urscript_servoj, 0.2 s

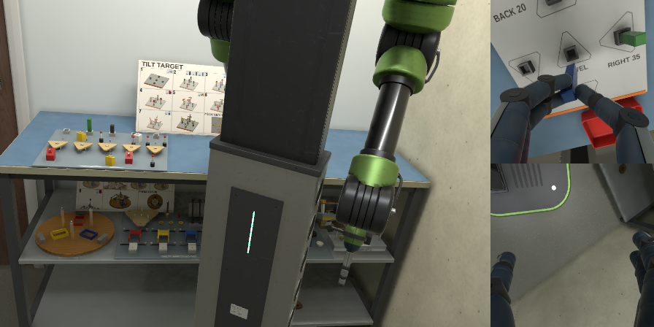R joints 0 -47 123 0 -104 0, 129 -221 758, 21 0 -98, 98 0 21, 126, tips 0 -75 146, 12 74 147, -12 74 147. L joints 2 32 81 42 -107 108, 646 171 976, -1 0 -100, 8 -100 -1, 5, tips 0 12 144, 12 -9 146, -12 -12 147. Torso joints 653. Base. Camera -948 -214 1509, 86 28 -42, 36 -93 12
servoj([-0.0031, -0.8279, 2.1454, -0.0003, -1.8078, 0.0000]) # right
rq_move(0) # right
set_thumb([0.000, -0.075, 0.146]) # right
set_index([0.012, 0.074, 0.147]) # right
set_middle([-0.012, 0.074, 0.147]) # right
servoj([0.0350, 0.5633, 1.4203, 0.7288, -1.8611, 1.8790]) # left
rq_move(245) # left
set_thumb([0.000, 0.012, 0.144]) # left
set_index([0.012, -0.009, 0.146]) # left
set_middle([-0.012, -0.012, 0.147]) # left
set_torso([0.653])
set_base([0.000, 0.000, 0.0000])

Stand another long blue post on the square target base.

servoj([-0.0021, -0.8275, 2.1452, -0.0005, -1.8081, -0.0012]) # right
servoj([0.0262, 0.6217, 1.3082, 0.7033, -1.8596, 1.8203]) # left
rq_move(255) # left
set_thumb([0.000, 0.005, 0.142]) # left
set_index([0.012, -0.007, 0.145]) # left
set_middle([-0.012, -0.001, 0.143]) # left
set_base([0.000, 0.000, 0.0001])
